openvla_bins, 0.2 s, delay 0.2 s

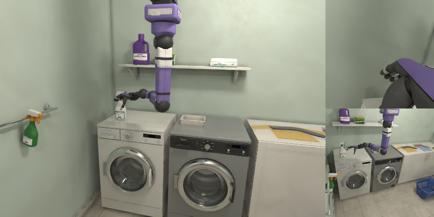R -354 -37 1612, -67 73 14, -56 -62 54, 93, tips 15 -10 122, 22 103 119, 4 105 123, -13 105 120, -28 101 99. Base. Camera 563, 2 -97 -24

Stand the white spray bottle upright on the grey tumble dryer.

142 132 149 108 148 142 255 128 128 128 128 128 128 128 128 128 128 128 128 128 128 128 128 128 128
